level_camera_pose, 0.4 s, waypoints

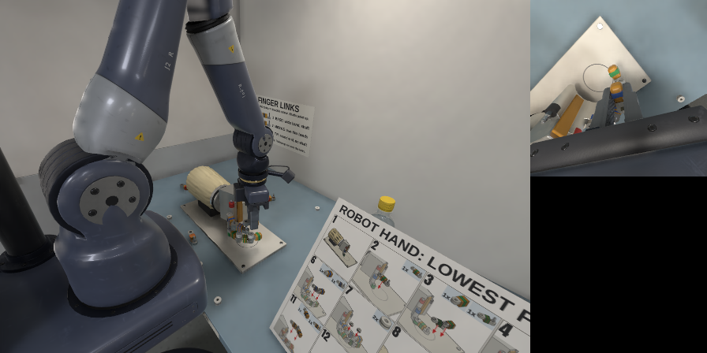R -21 390 500, 0 100 0, 29 0 -96, 15. Base. Camera 500, 1 46 89, 100 -3 0
R495597375500600500529500404015 B500500500

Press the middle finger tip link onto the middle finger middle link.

R495600375500600500529500404000
